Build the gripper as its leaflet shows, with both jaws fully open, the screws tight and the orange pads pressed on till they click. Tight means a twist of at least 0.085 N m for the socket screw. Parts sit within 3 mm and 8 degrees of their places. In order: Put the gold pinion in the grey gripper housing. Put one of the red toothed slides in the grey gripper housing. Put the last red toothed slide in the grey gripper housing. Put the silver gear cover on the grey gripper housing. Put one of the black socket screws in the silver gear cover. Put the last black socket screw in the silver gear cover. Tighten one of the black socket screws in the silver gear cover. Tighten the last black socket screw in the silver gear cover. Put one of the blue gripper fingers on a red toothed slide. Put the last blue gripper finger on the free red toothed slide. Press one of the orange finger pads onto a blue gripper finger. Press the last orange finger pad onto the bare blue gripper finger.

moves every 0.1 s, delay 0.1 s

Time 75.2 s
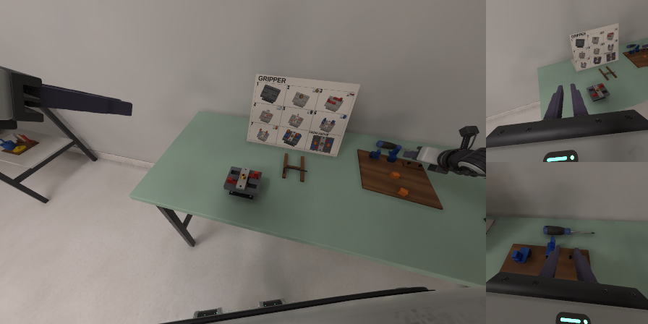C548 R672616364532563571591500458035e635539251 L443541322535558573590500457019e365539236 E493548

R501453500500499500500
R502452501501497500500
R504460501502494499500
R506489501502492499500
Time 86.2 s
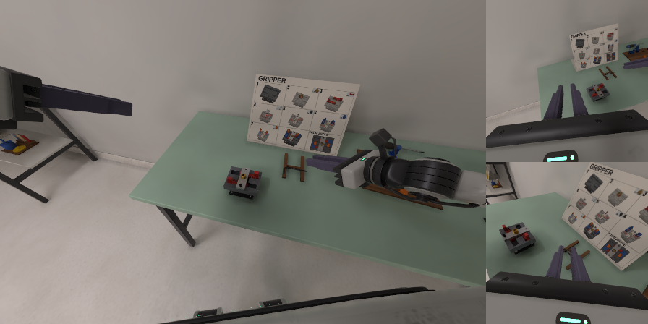C548 R560598341461558572588500548018e637538242 L443541322535558573590500457019e365539236 E493548

R556499511500514500500
R556500511501514500500
R557501511501515500500e501500486
R557502510500515500500
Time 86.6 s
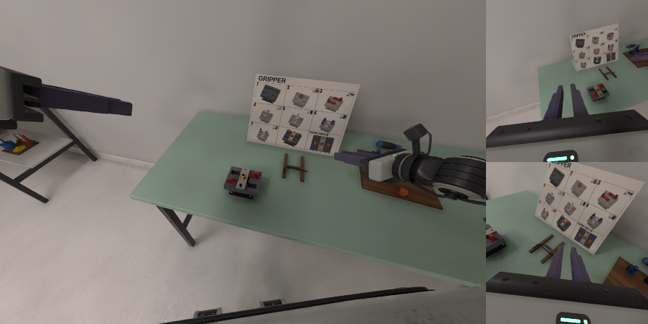C548 R585598346477557579596500528018e638534233 L443541322535558573590500457019e365539236 E493548

R556503510500514499500
R556505510500514499500
R557506510500515500500
R557506509500515500503
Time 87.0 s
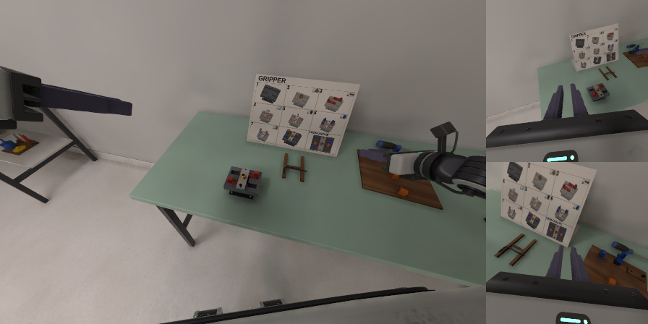C548 R610599350495557582600500506018e638534229 L443541322535558573590500457019e365539237 E493548

R556507509500514500500
R555509509500514499506
R555511509500514499500
R555511509500514500509
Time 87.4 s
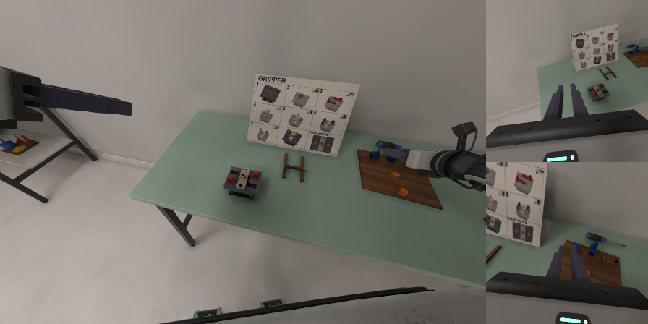C548 R635603354512557581599500485018e638535231 L443541322535558573590500457019e365539237 E493548

R555511508500514500500
R555513507500514499503
R554514507500514499500
R553514508500514500503
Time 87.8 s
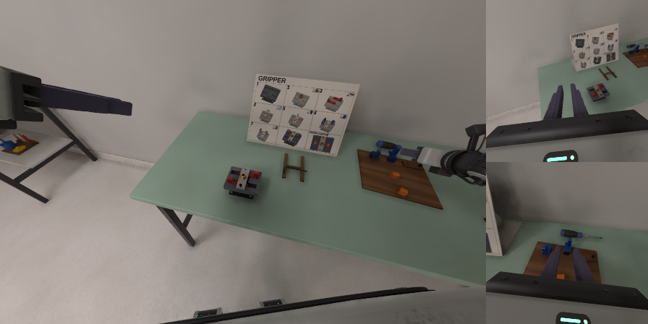C548 R659608358529557577593500464030e638537238 L443541322535558573590500457019e365539237 E493548

R551513507500514500500
R545513506500512500500
R530515504500508499500
R515515502500504499500
